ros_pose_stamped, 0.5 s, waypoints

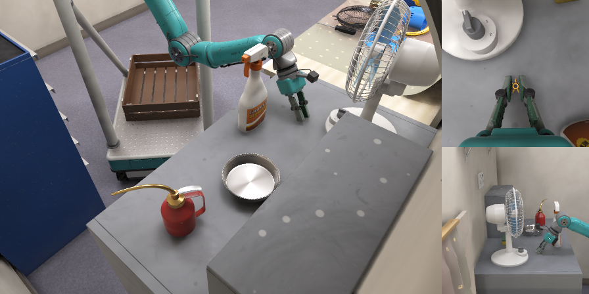R 808 551 839, 45 35 -82, 61 -79 0, 14. Camera 1571 243 1541, -68 4 -73, 7 100 -1
pose: {position: {x: 0.8078, y: 0.5512, z: 0.8392}, orientation: {x: -0.903, y: -0.309, z: -0.281, w: 0.097}}
gripper: {position: 0.0135}

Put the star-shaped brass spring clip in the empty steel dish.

pose: {position: {x: 0.8142, y: 0.5498, z: 0.8977}, orientation: {x: -0.908, y: -0.297, z: -0.281, w: 0.092}}
gripper: {position: 0.0107}
